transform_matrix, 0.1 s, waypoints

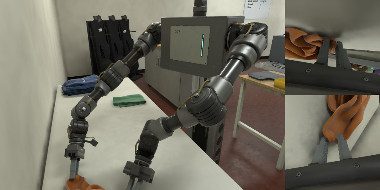R 724 -132 828, 48 53 -69, 47 51 72, 22. L 625 118 825, 74 26 -62, -33 94 0, 15. Base. Camera 960 556 1446, -64 -68 -36, -72 69 -2
right matrix: -0.740 0.468 0.484 0.724 0.673 0.514 0.532 -0.132 0.000 0.719 -0.695 0.828; gripper: 0.022
left matrix: -0.581 -0.333 0.743 0.625 -0.203 0.943 0.264 0.118 -0.788 0.003 -0.615 0.825; gripper: 0.015
base: 0.000 0.000 0.000

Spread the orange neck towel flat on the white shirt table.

right matrix: -0.732 0.473 0.489 0.724 0.681 0.510 0.525 -0.132 -0.001 0.718 -0.696 0.828; gripper: 0.017
left matrix: -0.585 -0.328 0.741 0.625 -0.201 0.945 0.260 0.117 -0.786 0.003 -0.619 0.825; gripper: 0.012
base: 0.001 0.000 0.000
